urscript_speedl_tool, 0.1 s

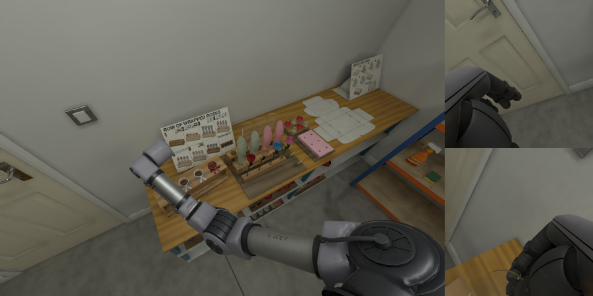R -299 650 377, 3 100 -1, -83 3 56, 0, tips 15 41 124, 21 54 125, 5 51 125, -12 43 55, -28 40 51. L -475 691 -131, 0 100 0, 74 0 -67, 96, tips 15 12 123, 26 -105 124, 5 -106 125, -16 -106 122, -40 -102 103. Base. Head -48 52. Camera 944, 0 79 61, 100 0 0

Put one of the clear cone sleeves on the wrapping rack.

speedl(in_tool([0.000, -0.001, 0.022, 0.00, 0.00, 0.00]), a=5) # right
rq_move(255) # right
set_thumb([0.000, 0.000, 0.000]) # right
set_index([0.000, 0.000, 0.000]) # right
set_middle([0.000, 0.000, 0.000]) # right
set_ring([0.000, 0.000, 0.000]) # right
set_little([0.000, 0.000, 0.000]) # right
speedl(in_tool([0.000, 0.000, 0.000, 0.00, 0.00, 0.00]), a=5) # left
rq_move(0) # left
set_thumb([0.000, 0.000, 0.000]) # left
set_index([0.000, 0.000, 0.000]) # left
set_middle([0.000, 0.000, 0.000]) # left
set_ring([0.000, 0.000, 0.000]) # left
set_little([0.000, 0.000, 0.000]) # left
set_base([0.000, 0.000, 0.00])
set_head([0.00, 0.00])
